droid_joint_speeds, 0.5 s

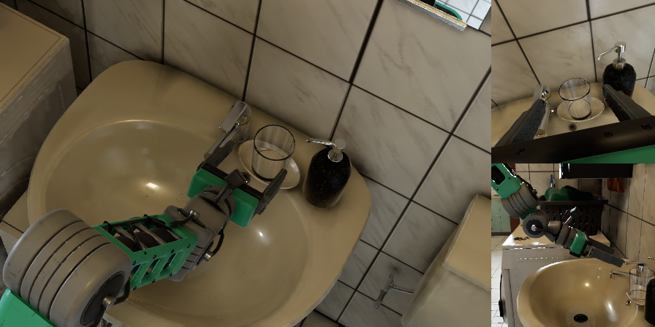R joints 7 2 33 115 -8 -34 -7, 640 -36 155, 91 -1 -42, -1 -100 0, 96. Torso joints 505. Camera -33 -258 1316, 49 17 -86, 49 -87 10

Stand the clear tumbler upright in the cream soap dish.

done
